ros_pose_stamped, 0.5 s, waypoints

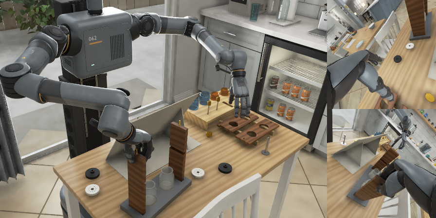R 582 -197 256, 0 1 -100, -17 99 1, 11, tips 16 30 124, 24 57 126, 6 58 125, -13 57 121. L 541 384 211, 0 0 -100, -84 55 0, 96, tips 17 12 122, 29 -105 124, 6 -105 125, -18 -105 121. Base. Camera 1259 -703 937, -64 58 -51, 66 75 3
right_pose: {position: {x: 0.5816, y: -0.1968, z: 0.2556}, orientation: {x: 0.084, y: -0.996, z: -0.004, w: 0.002}}
right_gripper: {position: 0.0111}
right_thumb: {thumb_x: 0.0162, thumb_y: 0.0298, thumb_z: 0.1238}
right_index: {index_x: 0.0244, index_y: 0.0571, index_z: 0.1256}
right_middle: {middle_x: 0.0056, middle_y: 0.0577, middle_z: 0.1246}
right_ring: {ring_x: -0.0135, ring_y: 0.0574, ring_z: 0.1212}
left_pose: {position: {x: 0.5407, y: 0.3843, z: 0.2112}, orientation: {x: 0.476, y: -0.880, z: 0.000, w: 0.001}}
left_gripper: {position: 0.0960}
left_thumb: {thumb_x: 0.0169, thumb_y: 0.0117, thumb_z: 0.1222}
left_index: {index_x: 0.0290, index_y: -0.1051, index_z: 0.1238}
left_middle: {middle_x: 0.0056, middle_y: -0.1053, middle_z: 0.1245}
left_ring: {ring_x: -0.0178, ring_y: -0.1052, ring_z: 0.1210}
base: {forward: 0.0000, left: 0.0000, turn_left: 0.000}

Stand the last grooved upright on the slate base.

right_pose: {position: {x: 0.5818, y: -0.1967, z: 0.2544}, orientation: {x: 0.084, y: -0.996, z: -0.004, w: 0.002}}
right_gripper: {position: 0.0234}
right_thumb: {thumb_x: 0.0161, thumb_y: 0.0229, thumb_z: 0.1238}
right_index: {index_x: 0.0256, index_y: 0.0672, index_z: 0.1257}
right_middle: {middle_x: 0.0056, middle_y: 0.0654, middle_z: 0.1246}
right_ring: {ring_x: -0.0146, ring_y: 0.0658, ring_z: 0.1213}
left_pose: {position: {x: 0.5410, y: 0.3841, z: 0.2111}, orientation: {x: 0.476, y: -0.880, z: 0.000, w: 0.001}}
left_gripper: {position: 0.0957}
left_thumb: {thumb_x: 0.0168, thumb_y: 0.0109, thumb_z: 0.1227}
left_index: {index_x: 0.0291, index_y: -0.1042, index_z: 0.1242}
left_middle: {middle_x: 0.0056, middle_y: -0.1046, middle_z: 0.1246}
left_ring: {ring_x: -0.0180, ring_y: -0.1048, ring_z: 0.1209}
